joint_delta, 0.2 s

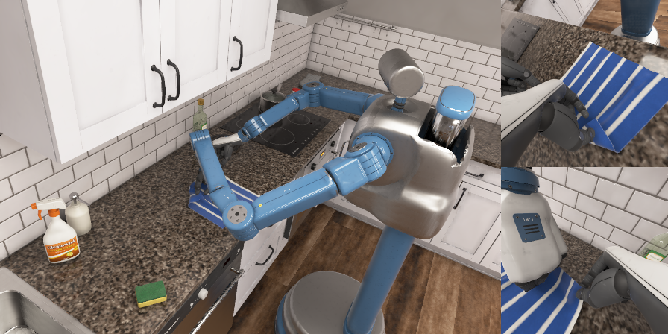R joints 78 22 -95 99 39 -57 89, 749 135 976, 0 30 -95, 98 17 6, 0, tips 21 57 177, 24 74 179, 9 64 89, -14 61 80, -31 59 72. L joints 50 42 -48 94 74 -95 -70, 718 302 948, 19 35 -92, 28 87 40, 14, tips 22 -42 176, 25 -91 178, 6 -62 106, -14 -57 94, -30 -55 85. Torso joints 462. Camera -61 1424 2037, 36 -74 -56, -86 -50 11

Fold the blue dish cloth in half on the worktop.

Rt504542480i508458478m500500500r499500500l501500500 L500500500500500500500505t500504501i502496501m499500500r500499500l501500499
